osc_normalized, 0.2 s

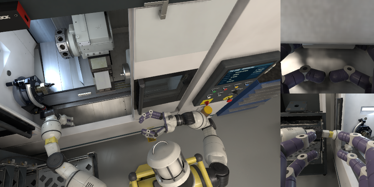R 446 68 1243, 8 100 0, 100 -8 0, 58, tips 29 -42 235, 29 41 234, -29 42 235, -29 -42 234. L 820 802 637, -2 0 -100, 2 100 -1, 134, tips 29 84 232, 29 -76 235, -29 -18 173, -29 18 174. Camera 125 208 2374, 45 -15 -88, -25 -97 3

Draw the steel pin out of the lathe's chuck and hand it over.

[0.000, 0.000, 0.000, 0.000, 0.000, 0.000, 0.43, 0.000, 0.000, 0.000, 0.000, 0.000, 0.000, 0.000, 0.000, 0.000, 0.000, 0.000, 0.000, -0.002, 0.003, 0.000, 0.000, 0.000, 0.000, -0.15, 0.000, -0.082, 0.007, 0.000, 0.028, 0.006, 0.000, 0.000, 0.000, 0.000, 0.000, 0.000]
